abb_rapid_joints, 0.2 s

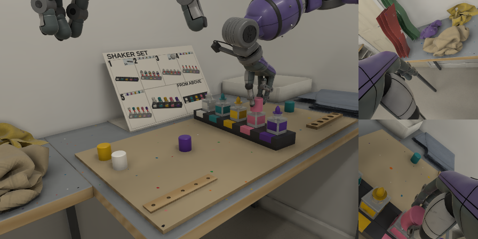R joints 125 38 -116 97 -94 105 -15, 479 -260 118, 0 0 -100, -32 -95 0, 28, tips 14 24 124, 24 67 125, 6 67 125, -10 42 56. L joints 103 77 -45 127 73 -103 60, 430 330 331, 0 1 -100, -94 -34 0, 96, tips 15 12 123, 21 -106 124, 4 -106 125, -13 -107 122. Torso joints 438. Base. Camera 261 528 318, 50 -81 -30, -86 -51 -5
T_ROB_R: MoveAbsJ [125.0,38.2,-116.3,97.1,-94.0,104.7,-14.6], vmax, fine, tool0;
T_ROB_R: g_MoveTo 27.9;
T_ROB_R: Set_thumb [14.3,24.2,124.0];
T_ROB_R: Set_index [24.0,67.0,125.3];
T_ROB_R: Set_middle [6.0,67.1,125.4];
T_ROB_R: Set_ring [-9.8,42.2,56.2];
T_ROB_L: MoveAbsJ [103.0,76.9,-44.9,126.7,72.6,-102.7,59.9], vmax, fine, tool0;
T_ROB_L: g_MoveTo 96.0;
T_ROB_L: Set_thumb [15.0,12.0,123.1];
T_ROB_L: Set_index [21.1,-105.7,124.2];
T_ROB_L: Set_middle [4.0,-106.2,125.3];
T_ROB_L: Set_ring [-12.5,-106.9,121.5];
Set_torso [437.9];
Set_base [0.0,0.0,0.0];

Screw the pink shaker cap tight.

T_ROB_R: MoveAbsJ [124.6,34.7,-117.6,83.6,-78.3,105.9,1.9], vmax, fine, tool0;
T_ROB_R: g_MoveTo 13.2;
T_ROB_R: Set_thumb [17.3,42.7,119.1];
T_ROB_R: Set_index [22.8,58.2,123.4];
T_ROB_R: Set_middle [5.8,57.9,122.3];
T_ROB_R: Set_ring [-9.8,41.4,56.7];
T_ROB_L: MoveAbsJ [103.2,76.8,-44.8,126.7,72.7,-102.9,59.8], vmax, fine, tool0;
Set_torso [437.1];
Set_base [0.1,0.1,0.0];
